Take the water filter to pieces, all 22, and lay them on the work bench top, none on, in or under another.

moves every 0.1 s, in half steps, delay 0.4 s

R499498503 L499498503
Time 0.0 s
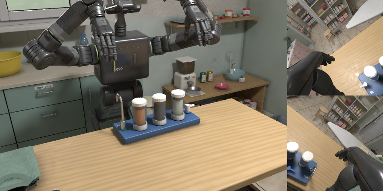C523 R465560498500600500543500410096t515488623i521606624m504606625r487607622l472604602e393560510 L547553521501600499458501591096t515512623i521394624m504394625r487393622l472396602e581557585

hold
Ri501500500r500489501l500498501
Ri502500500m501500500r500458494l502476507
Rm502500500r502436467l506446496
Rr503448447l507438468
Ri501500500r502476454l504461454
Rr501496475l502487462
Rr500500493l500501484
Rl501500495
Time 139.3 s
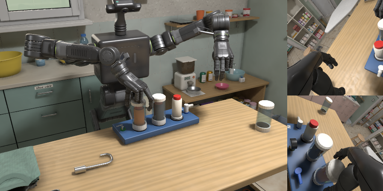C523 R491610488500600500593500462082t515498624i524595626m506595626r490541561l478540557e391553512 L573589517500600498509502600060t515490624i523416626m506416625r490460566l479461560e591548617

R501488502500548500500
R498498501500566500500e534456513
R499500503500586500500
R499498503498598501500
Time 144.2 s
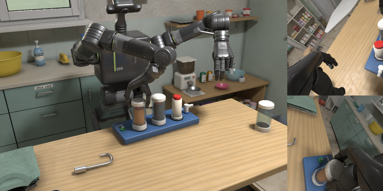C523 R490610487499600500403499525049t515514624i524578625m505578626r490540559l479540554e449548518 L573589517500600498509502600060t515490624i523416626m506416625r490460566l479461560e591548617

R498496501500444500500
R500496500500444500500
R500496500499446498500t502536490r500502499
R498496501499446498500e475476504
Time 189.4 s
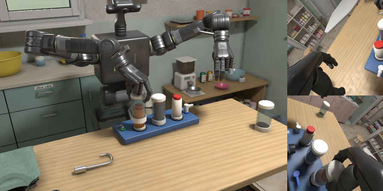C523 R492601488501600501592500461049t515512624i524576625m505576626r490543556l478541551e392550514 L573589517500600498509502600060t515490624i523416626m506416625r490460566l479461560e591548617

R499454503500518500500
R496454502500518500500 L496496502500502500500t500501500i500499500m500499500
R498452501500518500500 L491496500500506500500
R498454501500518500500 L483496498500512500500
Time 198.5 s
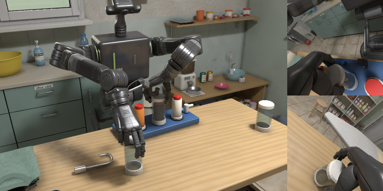C523 R488619430501600500543500410080t515499624i524594626m507594625r490540566l479539560e419562506 L511608499498600500593501463049t515486624i524422625m505422625r490460561l479460555e553567558

R499480503 L499500503500486500500
R499464503e509484504 L501500502498478501500r500499499l500499498
R499450503 L502498504498476501500
R497440506500498500500 L501498502500474500500
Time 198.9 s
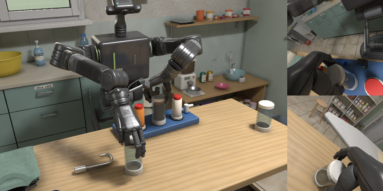C523 R488619430501600500543500410080t515499624i524594626m507594625r490540566l479539560e419562506 L511608499498600500593501463049t515486624i524422625m505422625r490460558l479459553e553567558

R483444518501494502500 L500500500501472502500t508466492m500519495r499499499
R472438531500488500500 L499498498500472500500t511465492
R453446548500482500500 L500498500498472501500t514465492r499499499
R442460561500478500500t500504500i500496500m500496500 L502498499498472501500
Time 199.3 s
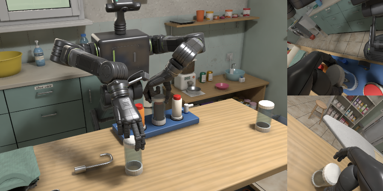C523 R488612430501600500543499410081t515499624i524594626m507594625r490540566l479539560e419558507 L511608499498600499597501476049t510486624i524423625m506422625r490459557l478458551e556565561

R435468565500476500500t500508501i500497500 L500498500500472500500t515465491m498519494r500499500
R438470566500476500500t500502500i499500500m500499500 L500500500500472500500
R442470561502478499500t500505500i500496500m500495500e420494528 L499500503500472500500
R448474555503480501500m500495500 L501498506500472500500m499516496e520488516
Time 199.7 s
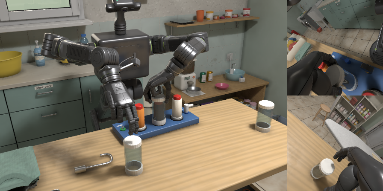C523 R481601437500600500552500414080t515499624i524594626m507594625r490540566l479539560e410553509 L511608499498600499600502493049t509486624i525423625m508422625r490458556l478458551e561565564

R456480549501482502500t500504500i500492500 L501498506500474500500
R466480541500486500500t500504500i500494500m500495500 L501498506500476500500t504464491
R475488534500490500500t500504500m500495500 L501498506501476502500
R485492522503494501500t500504500i500496500m500495500 L500498504501474502500
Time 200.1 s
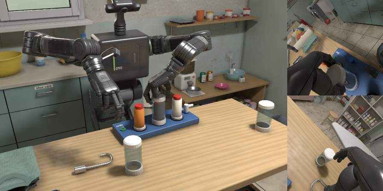C523 R469596449501600499564499423070t515505625i524590626m506590625r490540566l479539560e390551514 L510608498499600499599501511049t518488624i524423625m506424625r490457556l478458551e565564567

R493494513t500504500i500496500m500496500 L498498505500474500500t502464491
Rt500504500m500497500 L498498505498476501500e509480516
Rt500505500i500498500m500497500e502500499 L499498507500476500500
Rt501514499i500494499m500493499r500500498l500500498 L498500505500480500500e506484511
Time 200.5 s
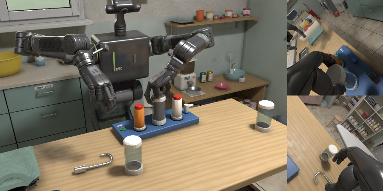C523 R462593456501600499571499430059t515509624i524583626m506583625r490540566l479539560e380551518 L510608498499600499596502529049t518487624i523422625m505423625r490457556l478458551e568562570

R499506503500500500500t501500500i500499500m500499500r500501500l500499500e503514496 L500500504500488500500
Rt500498500m500502500r500500501 L500498504500496500500e499492503
Rr500500501l500500501
hold
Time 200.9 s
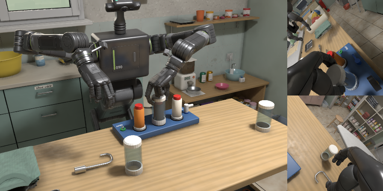C523 R462593457500600500571500430050t515514624i524580626m506579625r490540566l479539559e379550519 L510608499499600498589502545049t516487624i523422625m505423625r490457556l478458551e571558573

Ri500501500 Lt502464491m501517495
hold
L498500505500496500500
L498498505500488500500
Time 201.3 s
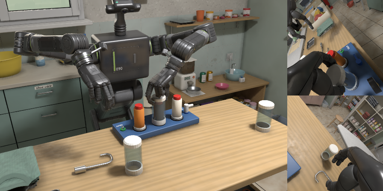C523 R461593457501600500571500430049t515515624i524579626m506579625r490540566l479539559e379551519 L510608499499600498588502548049t516487624i523422625m505423625r490457556l478458551e571557574

L499498503500478500500
L499498503500466500500
L499498503500456500500e493454517
L499498503500452500500
L499498503500452500500
